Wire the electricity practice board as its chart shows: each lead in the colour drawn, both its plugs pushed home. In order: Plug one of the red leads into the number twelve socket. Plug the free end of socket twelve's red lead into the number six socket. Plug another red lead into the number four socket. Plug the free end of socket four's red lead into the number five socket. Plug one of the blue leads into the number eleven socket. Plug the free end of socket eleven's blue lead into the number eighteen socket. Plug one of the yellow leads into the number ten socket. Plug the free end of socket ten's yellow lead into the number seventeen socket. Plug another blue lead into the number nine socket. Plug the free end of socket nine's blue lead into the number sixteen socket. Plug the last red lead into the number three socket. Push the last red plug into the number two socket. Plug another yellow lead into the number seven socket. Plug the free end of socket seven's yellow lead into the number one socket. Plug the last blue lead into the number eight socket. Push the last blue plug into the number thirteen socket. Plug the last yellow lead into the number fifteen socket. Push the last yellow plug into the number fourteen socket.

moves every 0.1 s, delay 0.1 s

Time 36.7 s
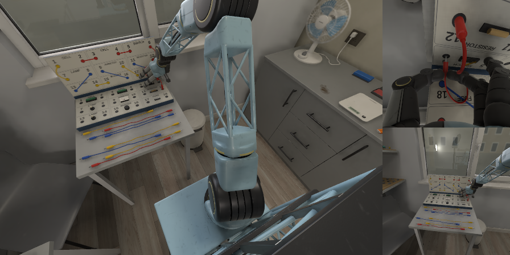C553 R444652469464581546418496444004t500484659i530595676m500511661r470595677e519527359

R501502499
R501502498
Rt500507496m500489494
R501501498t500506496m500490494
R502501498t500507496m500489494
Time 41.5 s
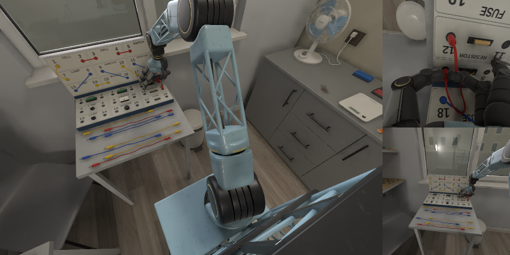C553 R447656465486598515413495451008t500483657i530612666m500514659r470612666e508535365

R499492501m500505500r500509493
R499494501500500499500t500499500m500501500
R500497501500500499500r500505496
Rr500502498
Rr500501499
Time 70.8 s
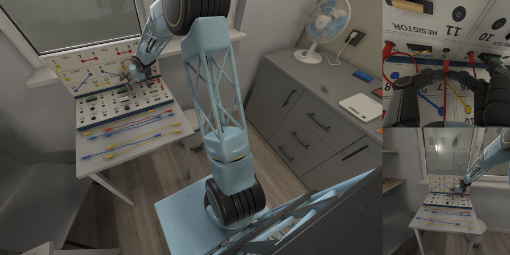C553 R418649457460576551418495443004t500484658i530594676m500511661r470594676e502524351

R499505501502500499500
R499505500
R499503499501500500500
hold
hold
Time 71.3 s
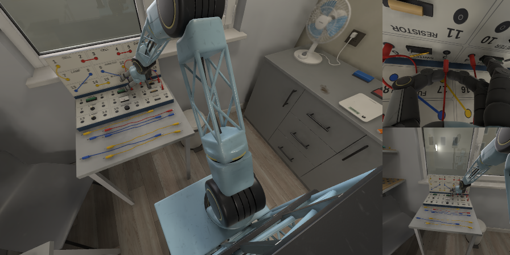C553 R418650457460575552418496443004t500484658i530594676m500511661r470594676e499525350

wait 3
R500501500t500511494m500484490
hold
R500502500
Rm500483490
hold
R501502499
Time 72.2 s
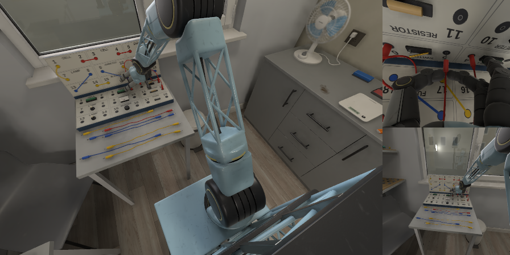C553 R418651457460575553418496443004t500485658i530594676m500511661r470594676e499525350

hold
R501502499
R501502499
R502502498
R502502498
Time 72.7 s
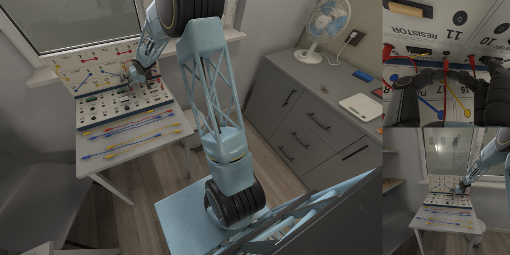C553 R418650457460575553418496443004t500485658i530594676m500511661r470594676e499525350

R502502498
R502503498
R502503497
R502502496
R502502496
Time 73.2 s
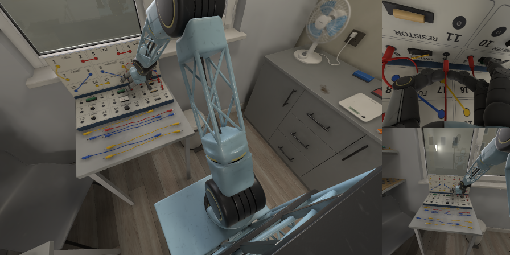C553 R419650455460575553418496443003t500485658i530594676m500511661r470594676e499524349

R502502497
R502502497
R503502497
R503502497
R502501498
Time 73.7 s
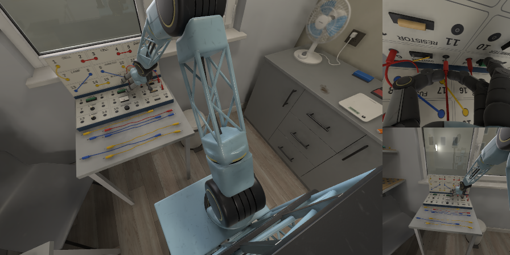C553 R420651454460575553418496443003t500485658i530594676m500511661r470594676e499523348

R501501499
Rt500508496
R500500500
hold
Rm500488493
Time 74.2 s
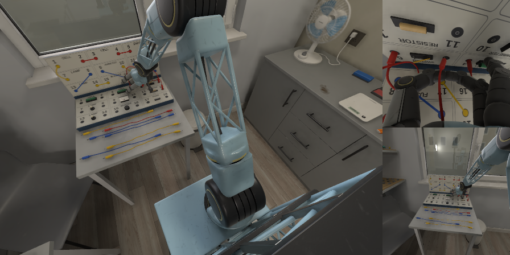C553 R420651453460575553418496443000t500488657i530594676m500506658r470594676e499523347

hold
Rt500508496
hold
Ri500501500m500489494r500501499
Rt500501498i500510495m500497497r500511495
Rt500492500i500522488m500509500r500520489
Rt500487502i500522487m500516501r500522487
Ri500516489m500515502r500521485
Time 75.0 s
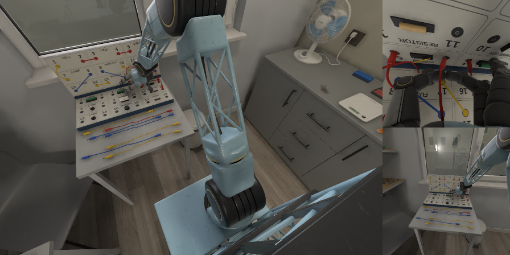C553 R420651453460575553418496443006t500483657i530612667m500512658r470611668e499523347

Rt500492501i500512490
hold
hold
hold
hold
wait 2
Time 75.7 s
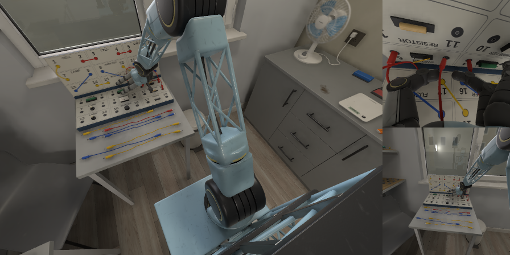C553 R420651453460575553418496443023t500476658i530624657m500522660r470624657e499523347

R501500499
R503500498498501499500
R504501497495503498500
R505502497493504497500
R507503496493503496500
R507503496492503496500
